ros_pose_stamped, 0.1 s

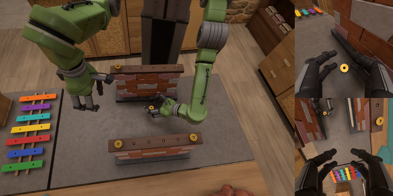R 560 -149 333, 0 0 -100, 99 12 0, 34, tips 19 -25 147, 18 25 146, -18 26 147, -18 -26 147. L 402 22 49, -27 -79 -55, -95 32 1, 35, tips 18 26 147, 18 -25 147, -18 -25 147, -18 25 147. Base. Camera 760 63 782, -47 -8 -88, -21 98 2
right_pose: {position: {x: 0.5603, y: -0.1492, z: 0.3329}, orientation: {x: 0.664, y: 0.748, z: 0.001, w: 0.001}}
right_gripper: {position: 0.0343}
right_thumb: {thumb_x: 0.0188, thumb_y: -0.0251, thumb_z: 0.1471}
right_index: {index_x: 0.0184, index_y: 0.0252, index_z: 0.1465}
right_middle: {middle_x: -0.0184, middle_y: 0.0259, middle_z: 0.1465}
right_ring: {ring_x: -0.0184, ring_y: -0.0261, ring_z: 0.1465}
left_pose: {position: {x: 0.4024, y: 0.0221, z: 0.0495}, orientation: {x: 0.515, y: -0.714, z: 0.276, w: 0.387}}
left_gripper: {position: 0.0351}
left_thumb: {thumb_x: 0.0183, thumb_y: 0.0256, thumb_z: 0.1466}
left_index: {index_x: 0.0184, index_y: -0.0254, index_z: 0.1467}
left_middle: {middle_x: -0.0184, middle_y: -0.0252, middle_z: 0.1467}
left_ring: {ring_x: -0.0184, ring_y: 0.0252, ring_z: 0.1467}
base: {forward: 0.0000, left: 0.0000, turn_left: 0.000}

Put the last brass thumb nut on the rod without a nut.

right_pose: {position: {x: 0.5603, y: -0.1493, z: 0.3327}, orientation: {x: 0.664, y: 0.748, z: 0.001, w: 0.000}}
right_gripper: {position: 0.0347}
right_thumb: {thumb_x: 0.0188, thumb_y: -0.0253, thumb_z: 0.1471}
right_index: {index_x: 0.0184, index_y: 0.0255, index_z: 0.1465}
right_middle: {middle_x: -0.0184, middle_y: 0.0259, middle_z: 0.1464}
right_ring: {ring_x: -0.0184, ring_y: -0.0266, ring_z: 0.1466}
left_pose: {position: {x: 0.4020, y: 0.0228, z: 0.0333}, orientation: {x: 0.516, y: -0.714, z: 0.276, w: 0.384}}
left_gripper: {position: 0.0352}
left_thumb: {thumb_x: 0.0183, thumb_y: 0.0256, thumb_z: 0.1469}
left_index: {index_x: 0.0184, index_y: -0.0257, index_z: 0.1468}
left_middle: {middle_x: -0.0184, middle_y: -0.0255, middle_z: 0.1467}
left_ring: {ring_x: -0.0184, ring_y: 0.0255, ring_z: 0.1468}
